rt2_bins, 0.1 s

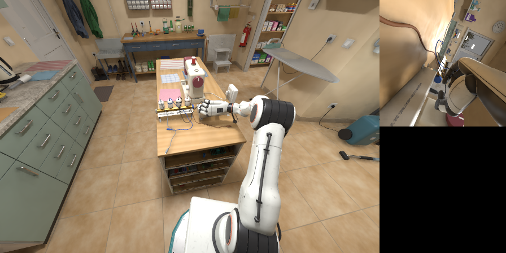R 783 182 93, 75 61 -27, -62 78 3, 12, tips 24 43 154, 25 90 156, 8 61 105, -14 57 94, -31 55 84. Camera 21 169 686, 67 11 -74, 16 -99 0

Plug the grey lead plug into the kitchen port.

0 119 128 130 125 138 123 233 128 128 128 128 128 128 128 128 128 128 128 128 128 128 128
